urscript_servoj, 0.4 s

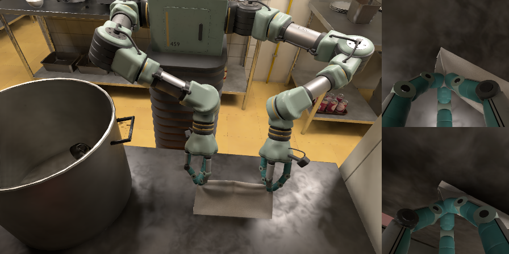R joints 97 -4 -116 88 -136 79 169, 560 88 87, 49 0 -87, 0 100 0, 0, tips 0 -5 147, 8 1 146, -6 6 147. L joints 90 56 -106 112 -144 71 18, 560 301 87, 48 0 -88, 76 -50 42, 1, tips 0 8 147, 7 -5 147, -6 -5 146. Torso joints 446. Camera 960 82 693, -72 -4 -70, -9 100 3
servoj([1.6918, -0.0657, -2.0189, 1.5345, -2.3731, 1.3799, 2.9505]) # right
rq_move(255) # right
set_thumb([0.000, -0.005, 0.147]) # right
set_index([0.008, 0.001, 0.146]) # right
set_middle([-0.006, 0.006, 0.147]) # right
servoj([1.5733, 0.9810, -1.8587, 1.9488, -2.5073, 1.2467, 0.3062]) # left
rq_move(254) # left
set_thumb([0.000, 0.008, 0.147]) # left
set_index([0.007, -0.005, 0.147]) # left
set_middle([-0.006, -0.005, 0.146]) # left
set_torso([0.446])

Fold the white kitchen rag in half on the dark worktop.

servoj([1.6748, -0.0654, -2.0016, 1.5043, -2.3247, 1.3715, 2.9067]) # right
rq_move(174) # right
set_thumb([0.000, 0.026, 0.123]) # right
set_index([-0.028, -0.016, 0.113]) # right
set_middle([0.029, -0.017, 0.111]) # right
servoj([1.5746, 0.9801, -1.8627, 1.9281, -2.4502, 1.2473, 0.2671]) # left
rq_move(177) # left
set_thumb([0.000, -0.024, 0.124]) # left
set_index([-0.030, 0.017, 0.111]) # left
set_middle([0.027, 0.016, 0.112]) # left
